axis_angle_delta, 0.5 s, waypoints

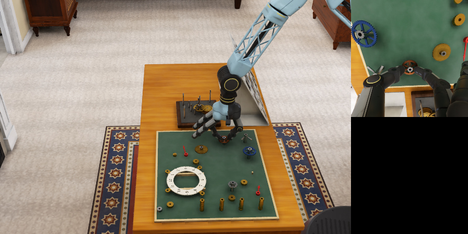R 697 10 60, 0 0 -100, 99 13 0, 22, tips 0 -24 176, 30 125 157, 0 22 178, -30 124 157. Camera 600 1388 1205, 17 -78 -61, -98 -21 -1

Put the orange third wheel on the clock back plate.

position: 0.0 0.0 -0.2; rotation: -0.18 0.97 -0.13 0.1; gripper: 2.0; thumb: 0.0 0.0 0.0; index: 0.0 0.0 0.0; middle: 0.0 -0.1 0.0; ring: 0.0 0.0 0.0
